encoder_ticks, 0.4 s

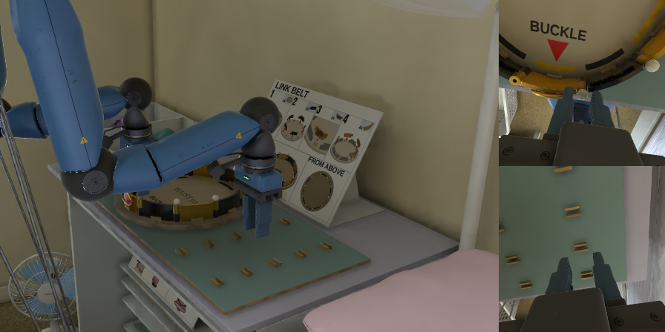R joints 11 2 107 0 -109 -11, 437 -286 112, 0 0 -100, 0 -100 0, 30. L joints -29 -7 113 0 -106 29, 350 63 91, 0 0 -100, 0 -100 0, 23. Torso joints 723. Base. Camera -214 -1191 648, 54 77 -34, 82 -57 2
2175,2074,3263,2049,806,1923,30,1712,1969,3332,2049,846,2384,23,723,0,0,2048

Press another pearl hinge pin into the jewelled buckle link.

2175,2074,3264,2049,806,1923,30,1763,1957,3371,2045,816,2332,30,723,0,0,2048
